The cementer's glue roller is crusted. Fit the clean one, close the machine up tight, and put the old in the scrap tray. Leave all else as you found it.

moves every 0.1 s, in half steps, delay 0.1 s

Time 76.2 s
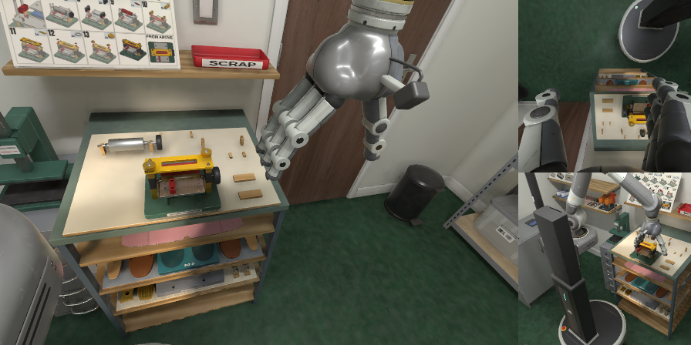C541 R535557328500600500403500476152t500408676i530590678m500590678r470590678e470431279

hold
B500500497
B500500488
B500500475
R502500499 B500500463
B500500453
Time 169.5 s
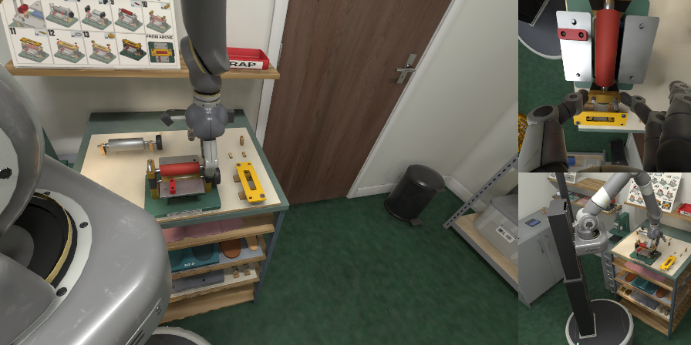C541 R481614382500600500471500596050t500462676i530611668m500535678r470612668e480456338

R502462499
R500450500i500494503r500494503
R500452500r500493503
R499464498498500501500i500496502r500494503
R500482500i500495502r500494503
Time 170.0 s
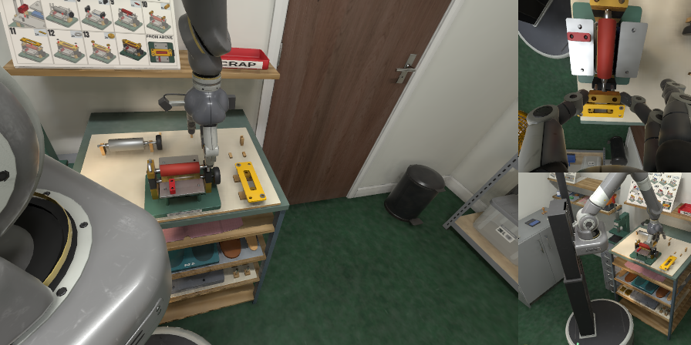C541 R481603382501600501471500596050t500462676i530601674m500535678r470601673e479449332

R501494502
hold
Ri500498501
R500496500500498500500
R501480507500490500500
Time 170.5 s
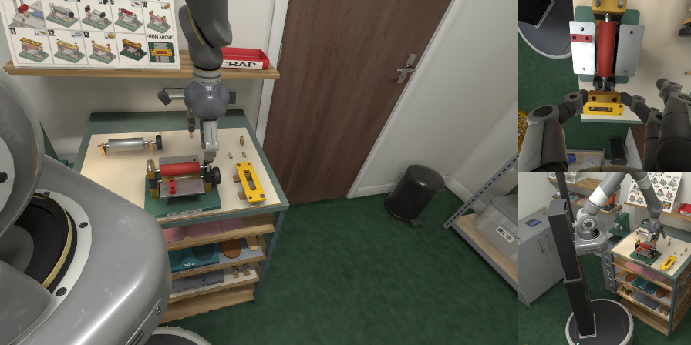C541 R481601382500600500471500596050t500462676i530596676m500535678r470595676e479448330

R500466516500478500500
R497470531500458500500
R497484544500442500500
R497506549500436500500
R497528549500436500500
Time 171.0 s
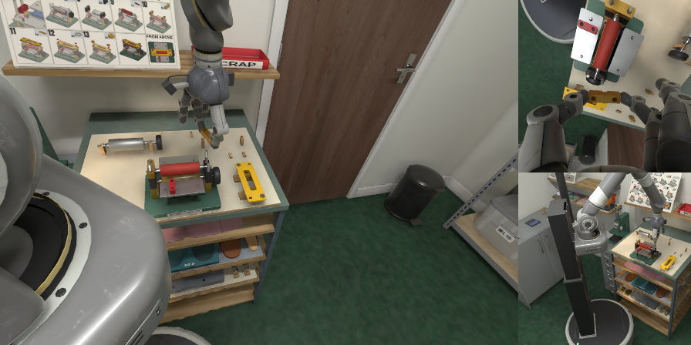C541 R481595390500600500438500579050t500462676i530595676m500535678r470595676e482447329

R497558541500442500500
R497586534500452500500
R498602525502468499500
R500604516503482500500
R498594507503490500500
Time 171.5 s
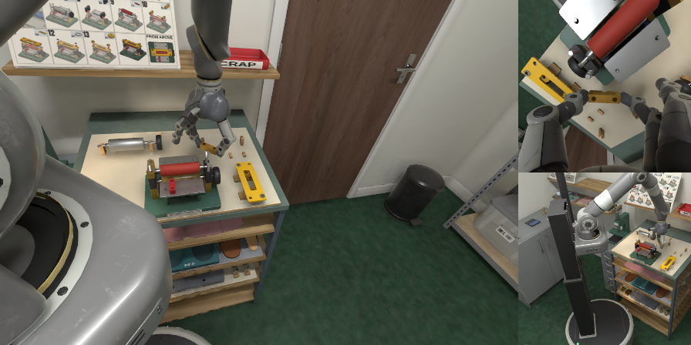C541 R480616400500600499410501544050t500462676i530595676m500535678r470595676e488464342

R498582501
R499560498
R502536499
R502514499
hold
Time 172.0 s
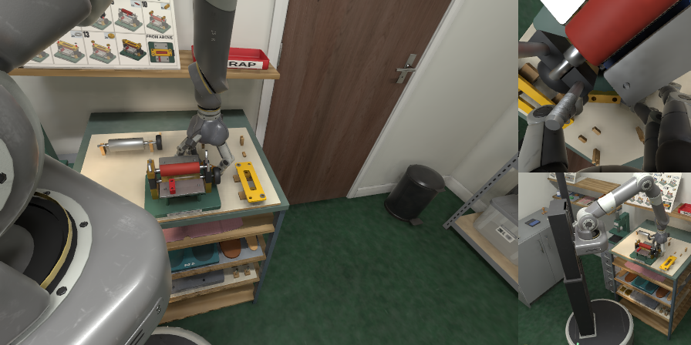C541 R480633400500600500409500542050t500462676i530595676m500535678r470595676e488478352

R499498498500498500500
hold
R500500500
Rt500512498m500483496
Rt500504499m500494499
Rt500499500m500501500
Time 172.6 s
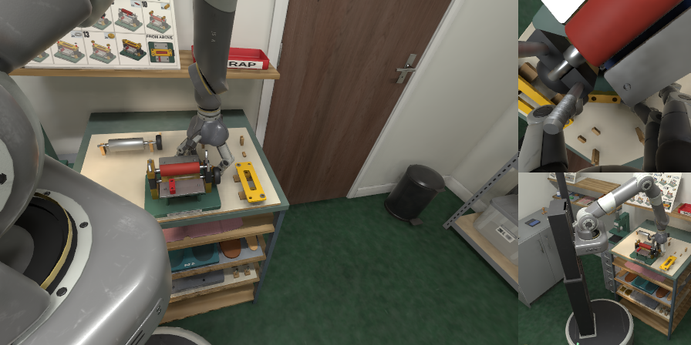C541 R480633400500600500409500541052t500461676i530595676m500536678r470595676e488478352

Rt500498500m500502500
R500494500t500497500m500502500
R500474500t500496500m500503500
R499448498t500493500i500515492m500507500r500514492
R497420497500502500500t500495500i500519489m500506500r500517491
R496402495500504500500i500519488r500517490
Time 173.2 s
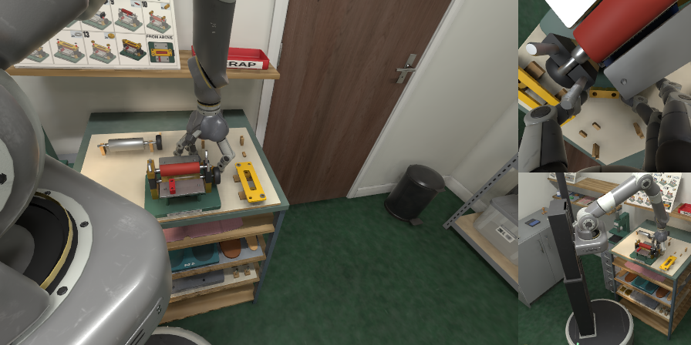C541 R480625400500600500409500541063t500456676i530603672m500542678r470602673e488470347

R491394492500508500500i500515489r500516489
R486394486498512501500i500511491r500512491
R475396479498518501500i500508494r500509493
R465406470497528500500
R446430454497540500500r500502498
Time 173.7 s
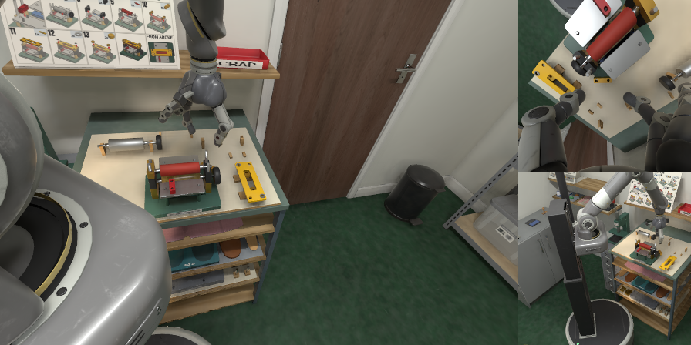C541 R475596396500600501414499552067t500454676i530624657m500544678r470623659e482450331

R431456441498550501500r500502498
R421484435498556501500r500503497
R420506431498560501500
R423528434498556501500
R431544441498550501500
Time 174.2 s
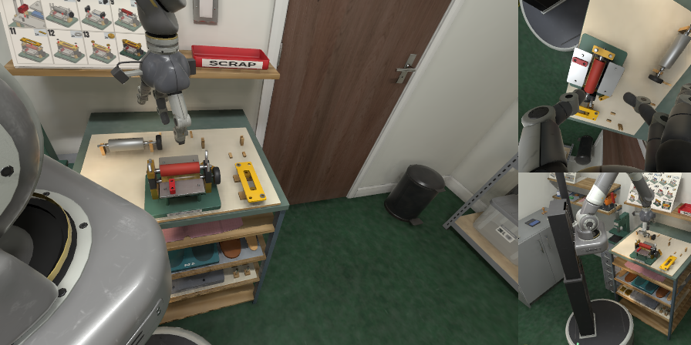C541 R456590379500600501451499587067t500454676i530624657m500544678r470622659e466440323

R454552460497534500500
R479550481500516500500
R492532494500506500500
hold
hold
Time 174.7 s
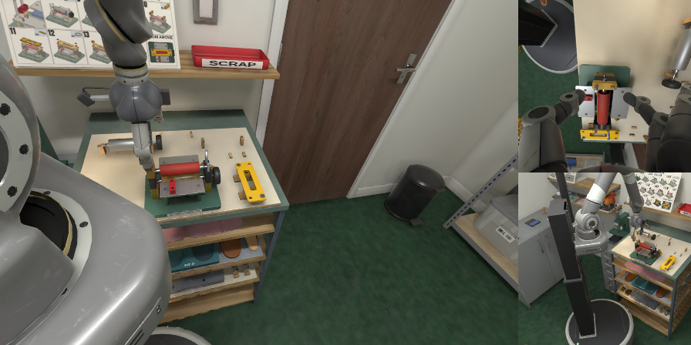C541 R447601372500600500471500596067t500454676i530624657m500544678r470622659e460444329

hold
R503516500
R501532502
R500542500
R500546500
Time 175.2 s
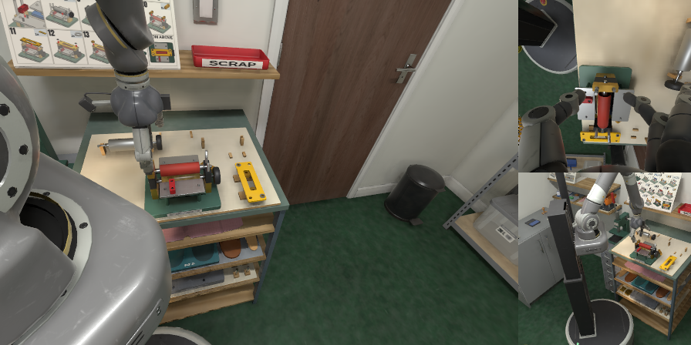C541 R447606372500600500471500596067t500454676i530624657m500544678r470622659e459448333

R500540500
R500528500
R500514500
hold
hold
